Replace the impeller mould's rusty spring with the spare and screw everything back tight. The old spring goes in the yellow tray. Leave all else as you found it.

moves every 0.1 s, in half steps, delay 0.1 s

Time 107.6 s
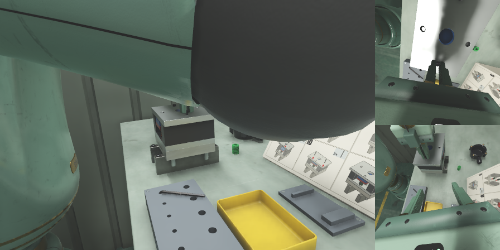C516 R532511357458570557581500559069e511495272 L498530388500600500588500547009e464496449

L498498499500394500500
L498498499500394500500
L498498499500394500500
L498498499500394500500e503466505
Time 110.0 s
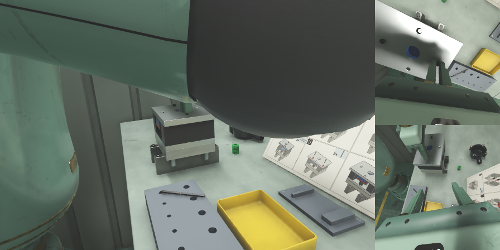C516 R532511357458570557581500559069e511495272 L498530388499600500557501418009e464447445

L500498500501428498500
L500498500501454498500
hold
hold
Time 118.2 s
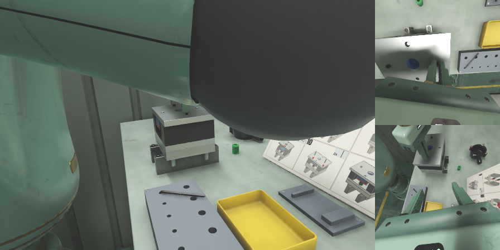C516 R532511357458570557581500559069e511495272 L498530388500600500521500402008e464448446

L498498499500396500500
L500498500500408500500
L500498500500428500500
L498498499500454500500
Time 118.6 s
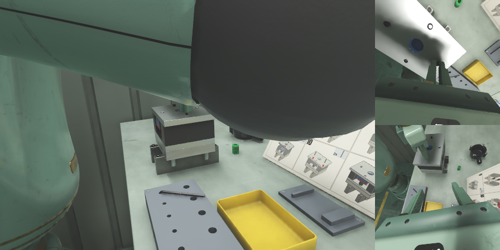C516 R532511357458570557581500559069e511495272 L498530388500600500577501436008e463442442

L498498499500480500500
hold
hold
L498500499501502498515
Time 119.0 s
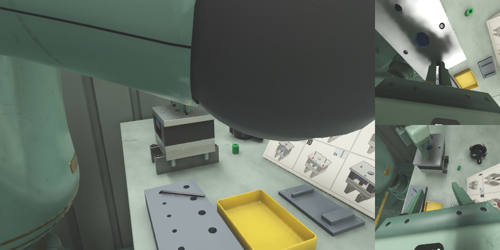C516 R532511357458570557581500559069e511495272 L498530388499600500589501454008e463439441

L498500499500500500508
L500500500500500500500
hold
L498498499500504500500
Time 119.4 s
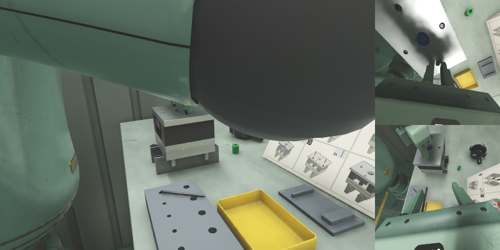C516 R532511357458570557581500559069e511495272 L498530388500600500589500454016e463439441

L498498499500522500500
L500500500500546500500
L500500500500574500500
L499498502500594500500
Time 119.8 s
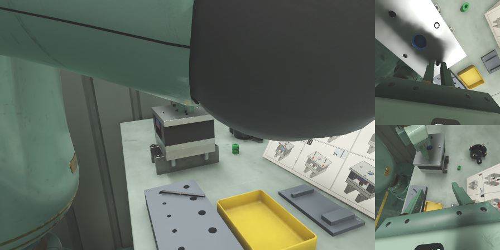C516 R531511357458570557581500559069e511495272 L498530388500600500579500439016e463441442

L497498501500604500500
L498500499500606500500
L498500499500606500500
L500500500500604500500
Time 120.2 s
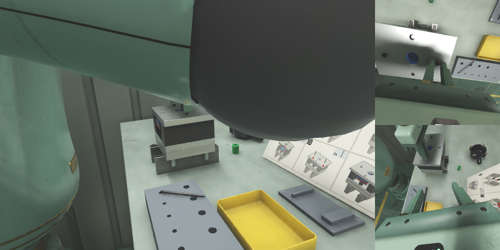C516 R531511357458570557581500559069e511495272 L498530388500600500515500401016e464450447

L500500500500604500500
L500500500500606500500
L498500499500606500500
L498500499500606500500
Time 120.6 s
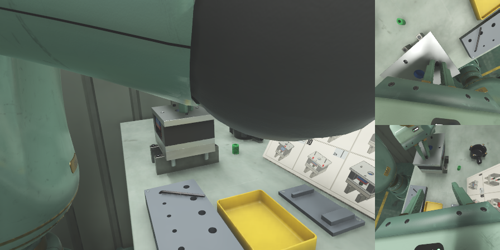C516 R532511357458570557581500559069e511495272 L498530388500600500439500421016e464458450

L500500500500604500500e502542507
L500498500500604500500
L500498500501606498500
L500500500501606498500
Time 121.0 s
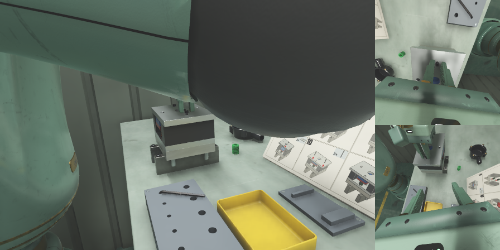C516 R532511357458570557581500559069e511495272 L498530388500600500400500499016e465469452

L498500499500604500500
L498500499500604500500
L498500499500606500500e502542501
L498500499501606498500
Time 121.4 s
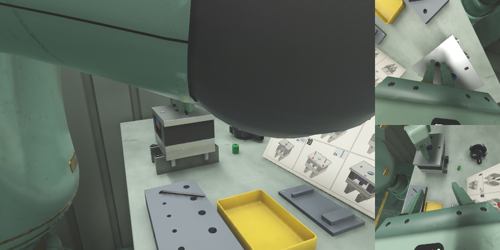C516 R532511357458570557581500559069e511495272 L498530388500600500430500571016e465477453

L498500499501606498500
L498498499500604500500
L498500499500604500500
L500502500500604500500
